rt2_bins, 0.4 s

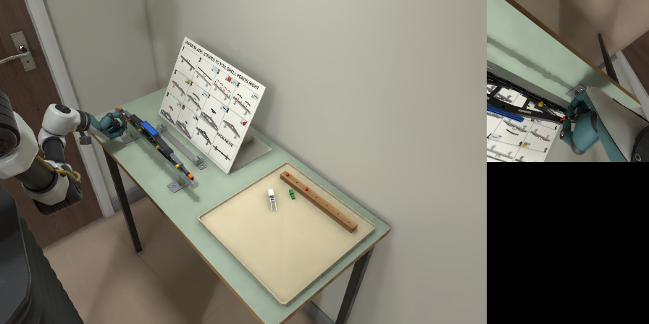R 486 -485 105, 20 -98 1, 17 2 -99, 0, tips 18 35 106, 19 54 108, 7 43 71, -9 40 63, -20 37 57. Base. Camera -639 -300 916, 64 -35 -68, -49 -87 0

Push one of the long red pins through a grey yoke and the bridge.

0 129 122 128 128 128 128 255 128 128 128 128 128 128 128 128 128 128 128 128 128 128 128 128 128 128
